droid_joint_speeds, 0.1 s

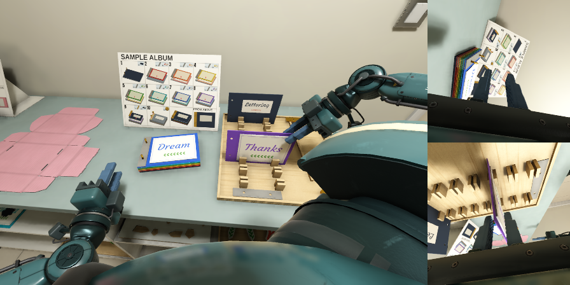R joints 73 124 -84 120 -54 59 -67, 272 -451 147, 39 43 -82, -76 65 -2, 21. L joints 67 35 -108 122 146 65 -162, 471 5 116, 88 -47 -9, 12 2 99, 26. Torso joints 355. Base. Head -36 44. Camera 96 -48 487, 58 -42 -70, -59 -81 0

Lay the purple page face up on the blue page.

[0.00, -0.02, -0.01, -0.02, 0.00, -0.01, -0.02, 0.72, 0.00, 0.00, 0.00, 0.00, 0.00, 0.00, 0.00, 0.77, 0.000, 0.000, 0.000, 0.00, 0.00, 0.00]
